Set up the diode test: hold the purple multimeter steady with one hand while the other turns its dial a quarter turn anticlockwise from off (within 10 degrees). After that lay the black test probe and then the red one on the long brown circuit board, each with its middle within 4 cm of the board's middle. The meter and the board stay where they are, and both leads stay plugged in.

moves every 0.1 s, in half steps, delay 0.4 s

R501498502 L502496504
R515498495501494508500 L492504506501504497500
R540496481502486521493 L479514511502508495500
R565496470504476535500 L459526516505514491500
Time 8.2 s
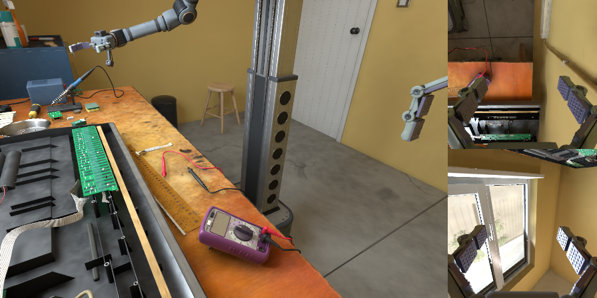C528 R369539511476509403597495475106e457506587 L570538316500600500551500414106e573460394

R584500462505470546490 L448534516506518489500
R597506462505468552500 L436538519507522486500
R602512463505468557491 L433538520506522484500
R604520468503468558500 L429536522505522482500
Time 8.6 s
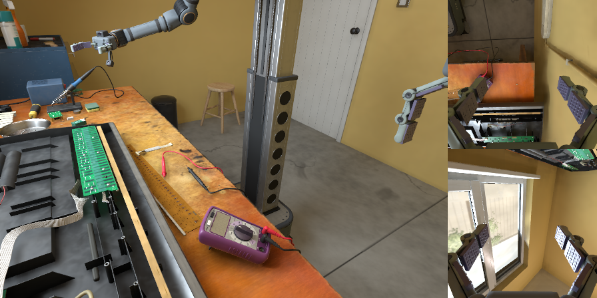C528 R373538509480508402598504480099e457506587 L567540317502600501548500412106e572461394

R604528473503468558491 L427534523505522481500
R602536478501468558500 L425530524505522481500
R601542481502470560491 L423526523504522479500
R602550484500472561500 L423522524502522480500
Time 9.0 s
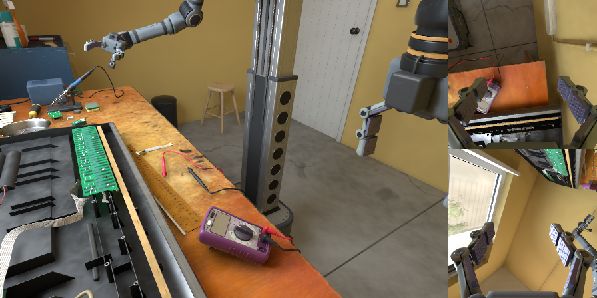C528 R391540501497508400593537500086e463508587 L556548319512599505535501406106e566471395

R603554486500472561491 L422518527502522480500
R602558489498472560500 L423514529502520480500
R603562491498472560491 L421510530501520478500
R601566491498472560500 L422506531501520478500
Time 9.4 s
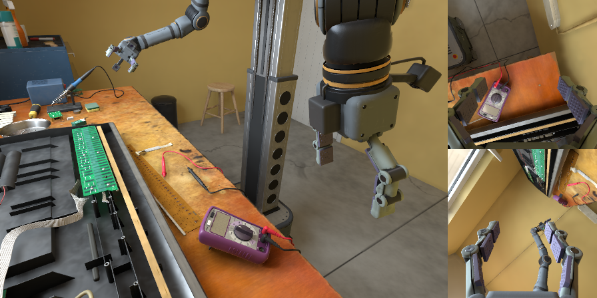C528 R410547496512511401571569516072e471511585 L541554323525597505522500402106e554481396

R600570494498472560492 L424504535501520478500
R602570493498472560500 L424500537500518480500
R602570495497472558492 L424498537500520480500
R602568495497470558500 L427494538500520480500
